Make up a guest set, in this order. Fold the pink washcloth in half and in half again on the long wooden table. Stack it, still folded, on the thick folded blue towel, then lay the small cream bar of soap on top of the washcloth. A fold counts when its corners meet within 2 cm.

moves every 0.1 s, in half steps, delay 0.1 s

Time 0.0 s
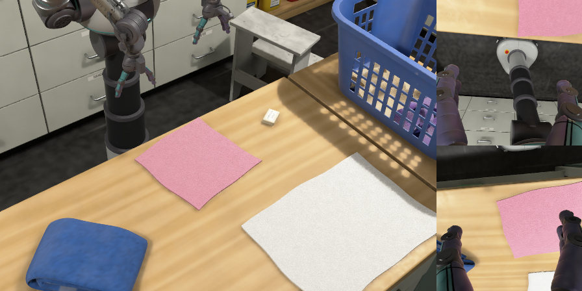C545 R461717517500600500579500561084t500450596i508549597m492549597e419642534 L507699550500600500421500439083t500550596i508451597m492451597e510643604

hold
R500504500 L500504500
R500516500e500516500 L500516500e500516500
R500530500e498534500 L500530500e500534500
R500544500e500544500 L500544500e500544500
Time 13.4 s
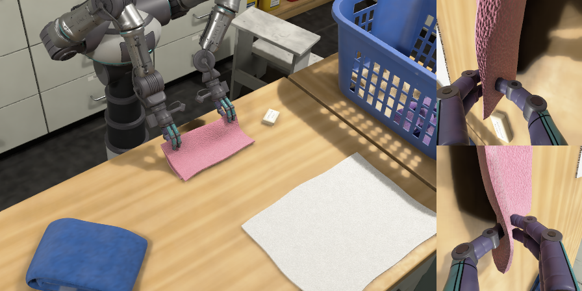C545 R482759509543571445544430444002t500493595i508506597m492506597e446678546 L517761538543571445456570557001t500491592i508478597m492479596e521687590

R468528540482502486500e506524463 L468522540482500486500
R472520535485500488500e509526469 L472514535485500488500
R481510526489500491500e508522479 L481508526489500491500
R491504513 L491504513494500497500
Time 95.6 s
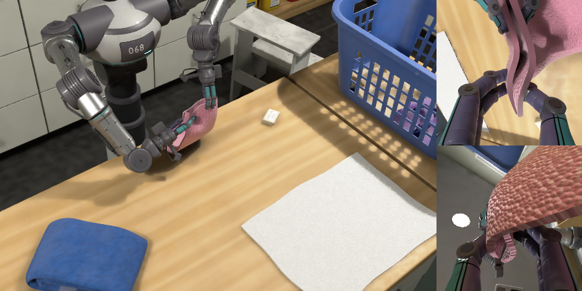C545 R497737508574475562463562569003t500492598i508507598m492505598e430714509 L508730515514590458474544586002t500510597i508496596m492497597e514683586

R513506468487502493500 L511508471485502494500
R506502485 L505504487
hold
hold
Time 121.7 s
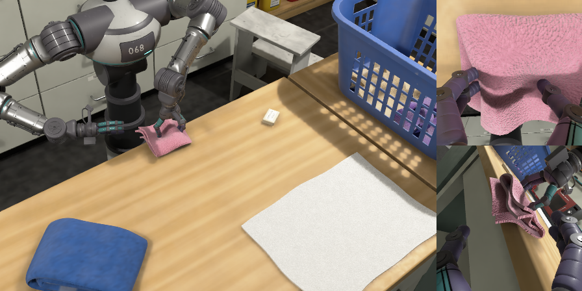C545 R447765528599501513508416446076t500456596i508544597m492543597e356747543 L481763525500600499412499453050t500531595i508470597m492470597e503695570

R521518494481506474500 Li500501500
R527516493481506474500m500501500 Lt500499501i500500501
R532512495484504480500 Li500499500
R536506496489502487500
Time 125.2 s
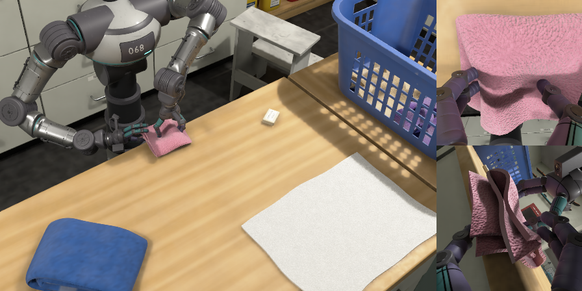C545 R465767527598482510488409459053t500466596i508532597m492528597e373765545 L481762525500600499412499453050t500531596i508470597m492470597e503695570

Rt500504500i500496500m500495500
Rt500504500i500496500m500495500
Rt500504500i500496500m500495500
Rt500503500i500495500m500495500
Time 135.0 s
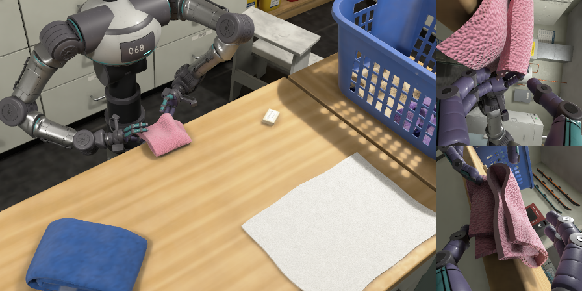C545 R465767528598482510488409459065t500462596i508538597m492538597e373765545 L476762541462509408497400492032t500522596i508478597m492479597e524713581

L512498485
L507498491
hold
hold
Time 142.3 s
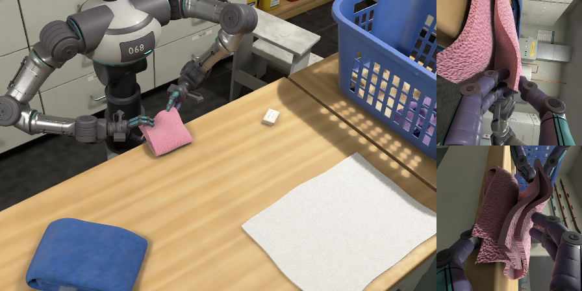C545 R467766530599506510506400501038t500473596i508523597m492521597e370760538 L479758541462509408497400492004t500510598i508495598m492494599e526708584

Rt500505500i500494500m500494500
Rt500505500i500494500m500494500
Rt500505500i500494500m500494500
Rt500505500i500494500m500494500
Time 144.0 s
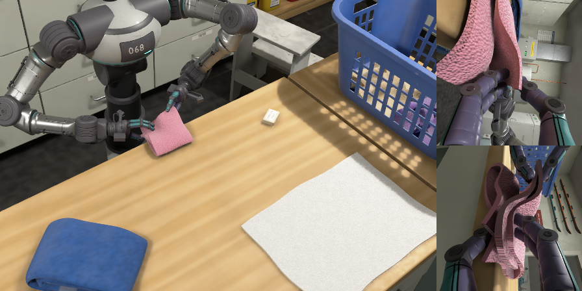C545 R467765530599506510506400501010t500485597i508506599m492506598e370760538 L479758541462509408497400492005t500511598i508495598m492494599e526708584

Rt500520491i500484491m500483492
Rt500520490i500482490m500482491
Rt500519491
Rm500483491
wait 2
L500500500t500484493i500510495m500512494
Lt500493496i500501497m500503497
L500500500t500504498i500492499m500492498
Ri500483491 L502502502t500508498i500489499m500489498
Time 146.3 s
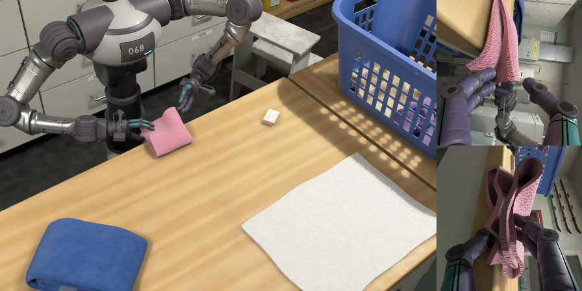C545 R467763529599507509507400501008t500487596i508506598m492506598e370759537 L490757550463515408495401486025t500519596i508482597m492482597e529698595

R495464490500504500500e493486491 L553464508523500489500t500510500i500490500m500490500
R495468490500504500500e496494496 L545470505521500492500t500511500i500489500m500489500
R495474492500504500500e498500502 L532478503517500494500t500512500i500488500m500488500e480454534
R495476492e500504504 L526484501515500494500t500512500i500488500m500488500e510486571
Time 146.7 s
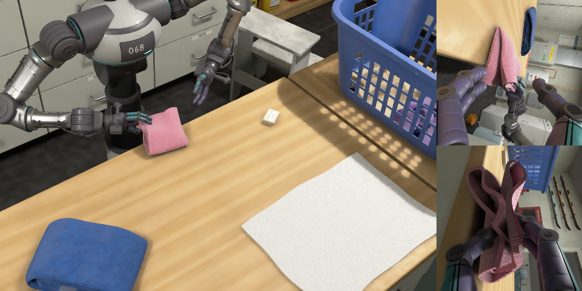C545 R465755527600507506507400500008t500487596i508506599m492506598e369757536 L501750551464533413488405470052t500532596i508469597m492469597e524683603

R495476490500504500500e500504504 L520488500516502496500t500512500i500488500m500488500e546534626
R495478490500506500500 L512488499514506497500t500509499i500490499m500490499e561592650
R495478489500506500500 L524484499511502493500e546626642
R495478487500504502500 L534484500513496491500t500503500e521612600
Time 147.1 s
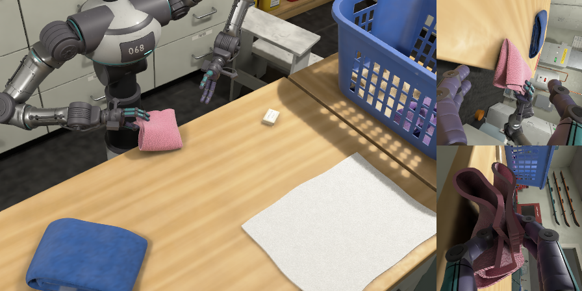C545 R464751525600508503508400500008t500487596i508506599m492506598e368757537 L505747551464542417484409461076t500544596i508456597m492456597e534699631

R494476485500504502500 L535486504515496492500m500499500e506578558
R487470471500510502500 L535484504519500492500e499532526
R477464454500516504500e487476487 L540478502525500489500e498498504
R469466441499522508500 L544476499527500487500e499480490
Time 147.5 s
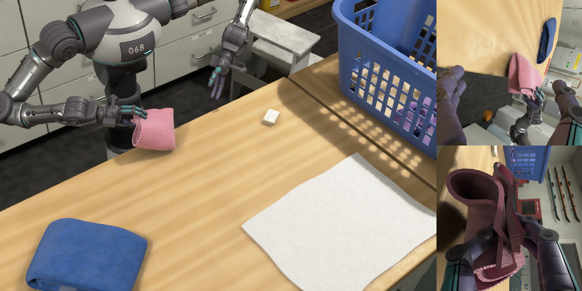C545 R461745518599510496510401499008t500487596i508506599m492506598e367755535 L514744552469556423479417449079t500546596i508455597m492455597e535708639

R465470433499526510500 L544480497529500489500e500472482
R464476425502528514500e480460484 L544484497529500489500
R465478419506530515500e477436470 L544486497529500489500
R469482417506530517500e480424466 L544490497527500487500
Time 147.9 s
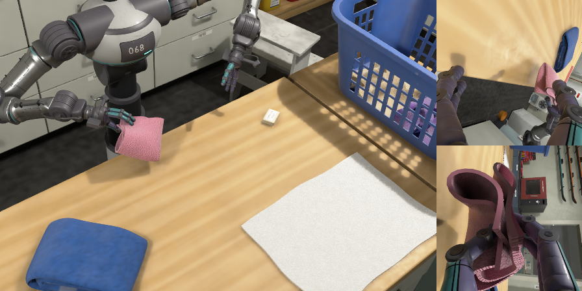C545 R455740505596518479518402496008t500487596i508506599m492506598e363745531 L522741552473571435473429434079t500546596i508455597m492455597e535702634

R473488418508530519500e490420465 L544494497527500487500
R487490431508526515500e500418464 L538496498523500489500
R496494440505524511500e502398466 L528500497519500492500
R501496450503520510500e512368466 L524500497515500494500
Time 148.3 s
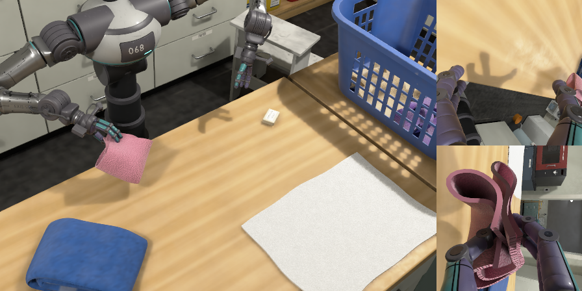C545 R451738488587531462528405487008t500487596i508506598m492505598e362726523 L530740551479583449468445423079t500546596i508455597m492455597e534697628

R507498457503514510500e527382471 L524500499515500494500
R526500461505510508500e547418467 L526500499517502492500
R544500459505508506500e558448462 L530502497519502490500
R546510465505506506500e560478461 L534502496523500489500
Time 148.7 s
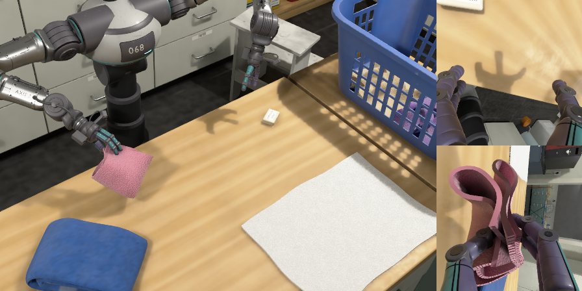C545 R454737479581538454533407482008t500486596i508505598m492505598e371707516 L536740551483590460465457417079t500546596i508455597m492455597e534695622

R534528478507506507500e543500471 L538502498525500489500
R513546495507504507500e526518481 L540502496527502489500
R497554510505502510500e501524494 L542502495529502487500
R482556520505502510500e488532501 L542504495529502487500
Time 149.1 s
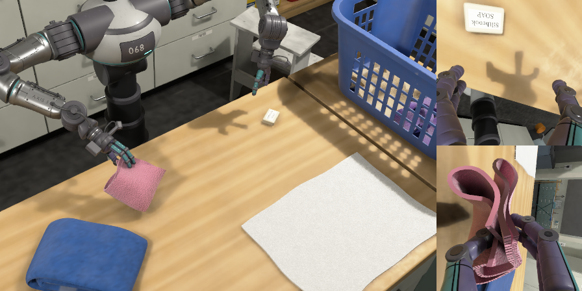C545 R460745475577544454537410477008t500486596i508505598m492505598e377709512 L544741551490597478462476411079t500546596i508455597m492455597e532693612

R477552529505500508500 L542506495527502487500
R475548533505500506500 L536516496523502489500
R477544531505500506500 L526536499519502492500
R479538528 L516552500511500495500
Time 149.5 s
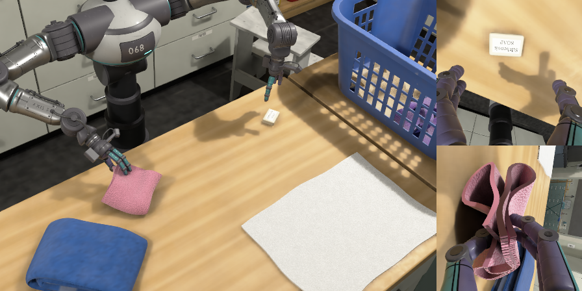C545 R455757482574550455542413474008t500486596i508505598m492505597e372715513 L553745550499600498459498409079t500546596i508455597m492455597e530695601

R483532526502500504500 L508560499
R486522520 L502550500
R493512511 L500526500
hold
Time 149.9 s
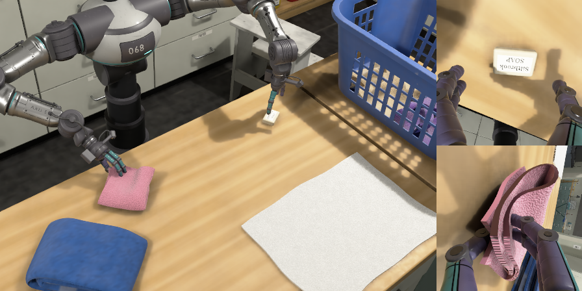C545 R452762486573551455544414473008t500485597i508504597m492504597e370718515 L554755550500600500459500409079t500546596i508455597m492455597e531698599

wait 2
Rt500518492i500487493m500487494
Rt500508496i500499498m500499498
Rt500495499i500515500m500515500
Rt500490499i500520499m500520499
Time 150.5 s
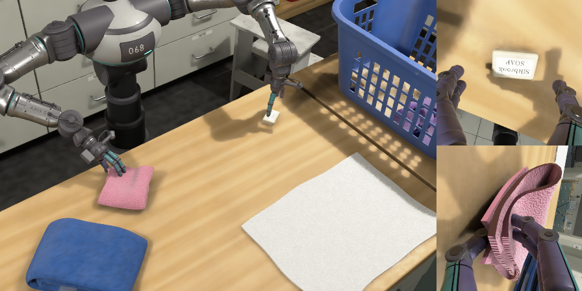C545 R452762486573551455544414473015t500483597i508508597m492508597e370718515 L554755550500600500459500409079t500546596i508455597m492455597e531698599

Rt500490499i500520499m500520499
Ri500512499m500512499
Ri500505500m500504500
Rt500496500i500501500
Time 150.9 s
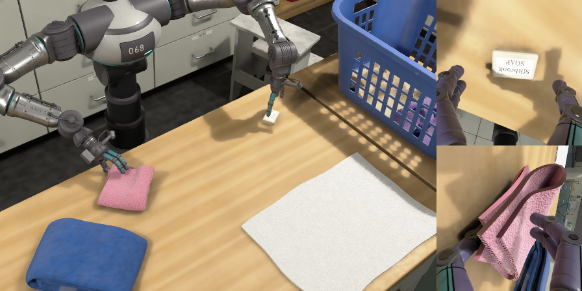C545 R452762486573551455544414473039t500476595i508526597m492526596e370718515 L554755550500600500459500409079t500546596i508455597m492455597e531698599

Rt500495500i500499500
Rt500495501
Rt500494501
hold
Rt500494501
Rt500493501 L498510498
L495534494
L495552492
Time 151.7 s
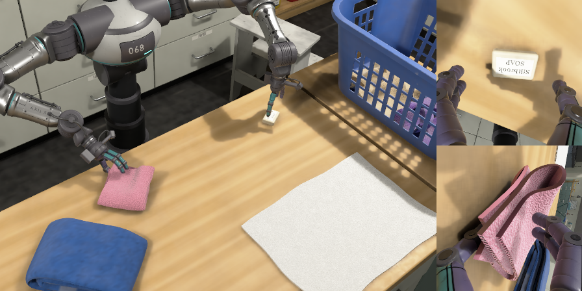C545 R452762486573551455544414473039t500476596i508525597m492526597e370718515 L554758550500600500459500409079t500546596i508455597m492455597e531700598

Rt500492500 L497550494
L498536498
Rt500491500 L498518500e504512500
Le504508502
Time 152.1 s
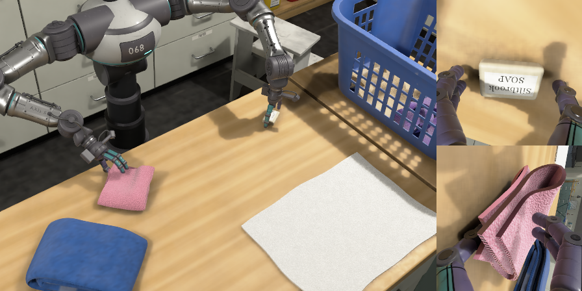C545 R452762486573551455544414473039t500476596i508525597m492526597e370718515 L553766549500600500459500409079t500546596i508455597m492455597e532704597

Rt500491500
Rt500491500
Lt500496500i500504500m500503500
Rt500490500 Lt500493500i500507500m500507500
Lt500490500i500510500m500510500
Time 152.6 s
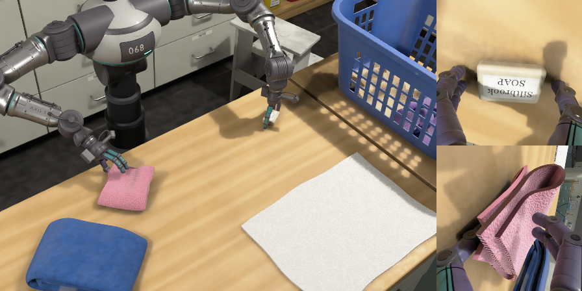C545 R452761486573551455544414473039t500475596i508525597m492526597e370718515 L553766549500600500459500409072t500542596i508459597m492458597e532704597

Lt500490500i500511500m500511500
Lt500492500i500511500m500511500
Rt500490500 Lt500494500i500505500m500511500
Rt500489500 Lt500495500i500505500m500505500
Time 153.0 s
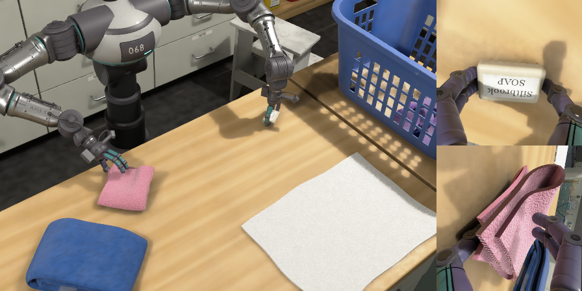C545 R452761486573551455544414473040t500475596i508525597m492526597e370718515 L553766549500600500459500409053t500533596i508469597m492470597e532704597

Lt500502500i500503500m500502500
Lt500494501i500509500m500508500
Lt500485499i500514498m500514498
Lt500481498i500515498m500515498
Lt500479497i500518497m500518497
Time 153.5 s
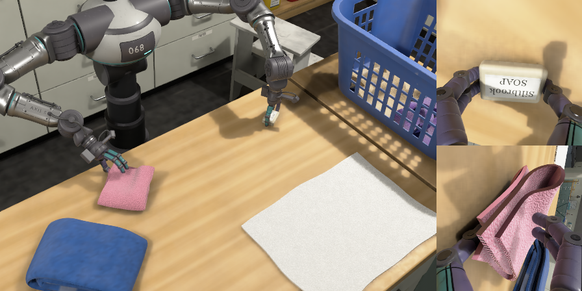C545 R452761486573551455544414473040t500475596i508525597m492526597e370718515 L553766549500600500459500409050t500533597i508472597m492472597e532704597

Rt500488500 Lt500478496i500518497
hold
hold
hold
L500474500
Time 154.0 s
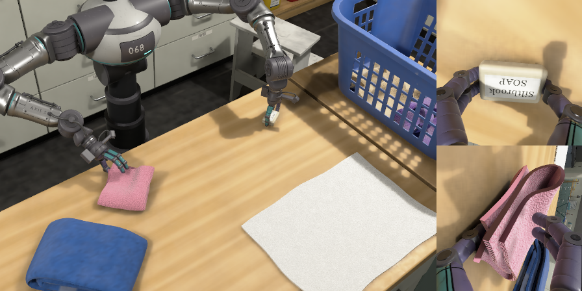C545 R452761486573551455544414473040t500475596i508525597m492526597e370718515 L553766549500600500459500409049t500533596i508472597m492472597e532704597

Rt500488500 L498450498
L480450486500508500500
L461462472500516500500
L445472460500524500500
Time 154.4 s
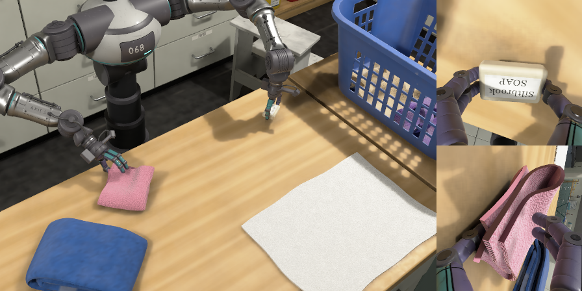C545 R452761486573551455544414473040t500475596i508525597m492526597e370718515 L551757547500600500456500410049t500533596i508472597m492472597e530699596

L437480453500528500500
L428486447500530500500e476494460
L421492442500532500500e473502455
L419500442500534500500e469506451
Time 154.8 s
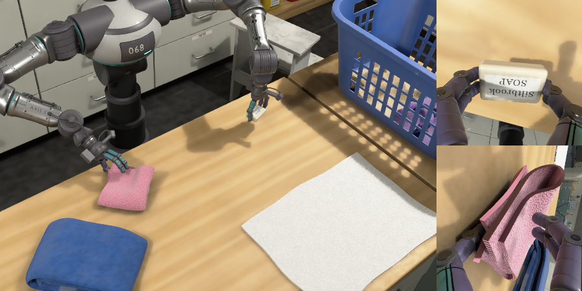C545 R452761486573551455544414473040t500475596i508525597m492526597e370718515 L534754535500600500436500423049t500533596i508472597m492472597e525697588

L422504444500534500500e464510450
L426508446500532502500
L430510449500530500500
L435514453500528500500
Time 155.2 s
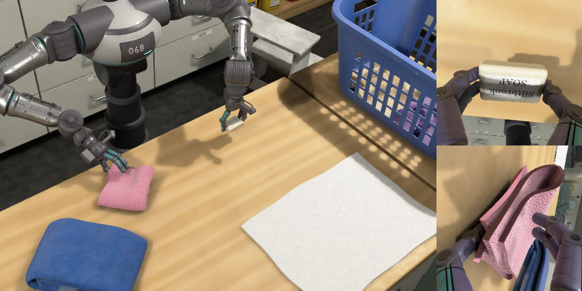C545 R452761486573551455544414473040t500475596i508525597m492526597e370719515 L518755523500600500419500441049t500533596i508472597m492472597e517700577

L441518458500526500500
L456528469500518500500
L474538481498512500500
L489540491
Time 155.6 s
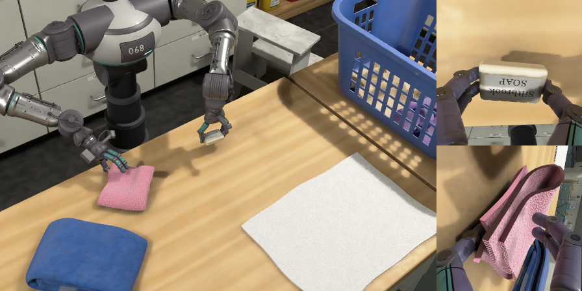C545 R452761486573551455544414473040t500475596i508525597m492526597e370719515 L509761516500600500412500453049t500533596i508472597m492472597e510705570

L496534496
L500520500
hold
hold
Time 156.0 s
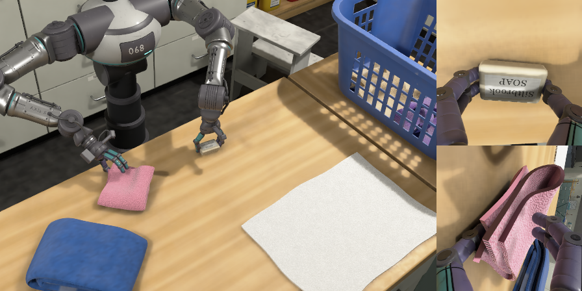C545 R452761486573551455544414473040t500475596i508525597m492526597e370719515 L508766516500600499411500453049t500533596i508472597m492472597e509707570

hold
L500498500502500500500t500489499i500510499m500509499
Lt500501500i500501500m500501500
L500498500i500499500m500499500
L500494500
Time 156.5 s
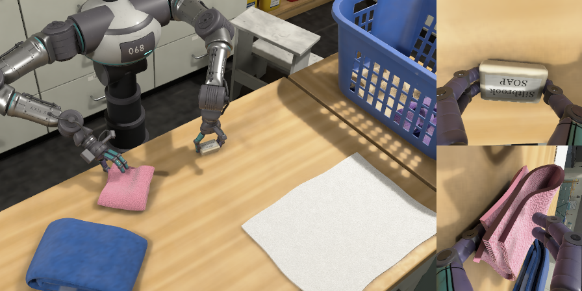C545 R452761486573551455544414473040t500475596i508525597m492526597e370719515 L508766516500600500411500453052t500535596i508471597m492471597e509707569

L500480500t500499500i500499500m500499500
L500466500t500501500i500499500m500499500
Rt500489500 L500462500t500504500i500495500m500495500
L500466500t500508500i500491500m500491500
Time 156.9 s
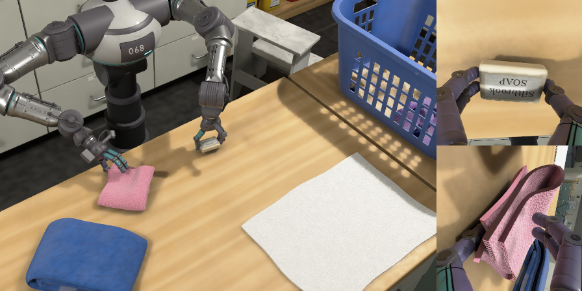C545 R452761486573551455544414473040t500475596i508525597m492526597e370719515 L509761516500600500411500454055t500536596i508470597m492469597e509704570

L500480500t500505500e504496504
Lt500501500
L500500500
hold
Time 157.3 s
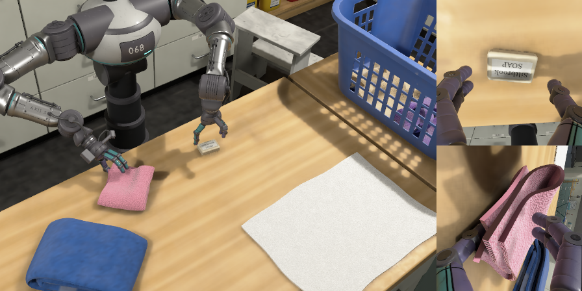C545 R452761486573551455544414473040t500475596i508525597m492526597e370718515 L508757516500600500412500453067t500540596i508461597m492461597e509704570

L496496496498502500500t500495500i500502500m500502500
L482482486490510503500t500492500i500506500m500506500
L467466473480518504500t500490500i500509500m500509500
L458460464474522505500t500491500i500511500m500511500
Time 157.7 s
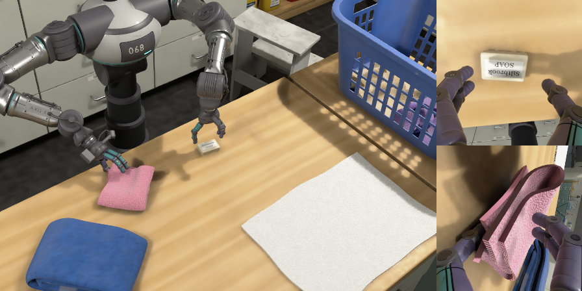C545 R452761486573551455544414473040t500475596i508525597m492526597e370718515 L504753512498600491408494462052t500531596i508468597m492468597e509702571

L456462463474524503500i500511500m500511500
L454470463474526503500t500496500i500511500m500511500
L454474463474524501500t500496500i500511500m500512500
L454482463472524501500t500494500i500512500m500512500
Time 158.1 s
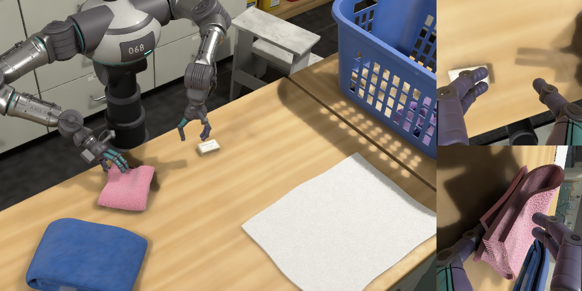C545 R452761486573551455544414473040t500475596i508525597m492526597e370718515 L495747505494597475403488478036t500526596i508479597m492479597e506699570

L456490463472524499500t500492500i500505500m500505500
L456496463472524497500t500491500i500505500m500505500
L454498461472522497500t500494500i500503500e489514489
L454502461472522497500t500494500i500503500m500503500
